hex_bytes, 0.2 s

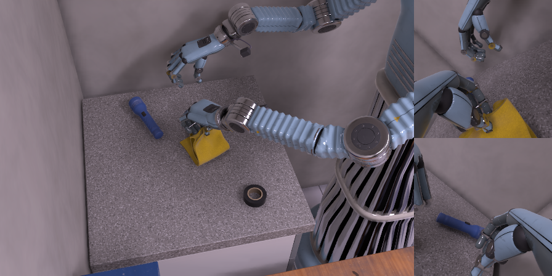R -54 958 1088, 0 100 -1, -98 0 -20, 40, tips 16 61 127, 25 117 128, 7 117 127, -11 118 123, -27 120 107. L -11 991 918, 0 100 0, 67 0 -74, 6, tips 17 -78 126, 25 -101 127, 6 -101 127, -11 -97 122, -27 -100 106. Camera 1935, 0 75 67, 100 0 0

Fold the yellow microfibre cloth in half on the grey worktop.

7FF800800800800800A1680080080080080080080080080080080080080080080080280C7F6800800800FFF800800800800800800800800800800800800800800800
